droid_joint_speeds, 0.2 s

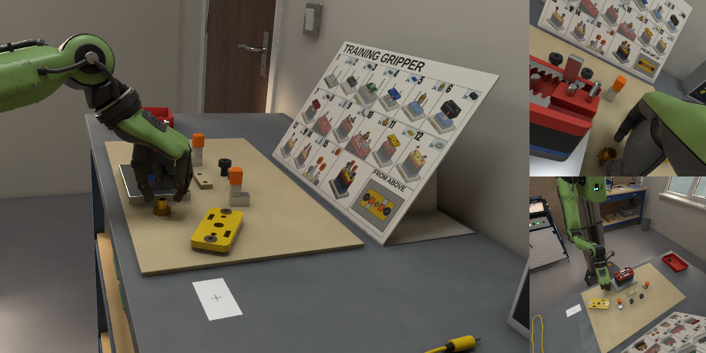R joints 12 17 92 -71 32, 549 -303 42, 2 4 -100, 87 -49 0, 16, tips 15 25 124, 16 69 125, 7 43 74, -10 40 66. Torso joints 817. Base. Camera 258 -916 340, 58 73 -36, 80 -59 9

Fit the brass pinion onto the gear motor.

[-0.02, -0.01, -0.09, 0.13, -0.03, 0.84, 0.000, 0.000, 0.000, 0.000, 0.000, 0.000, 0.000, 0.000, 0.000, 0.000, 0.000, 0.000, 0.000, 0.000, 0.000, 0.00]
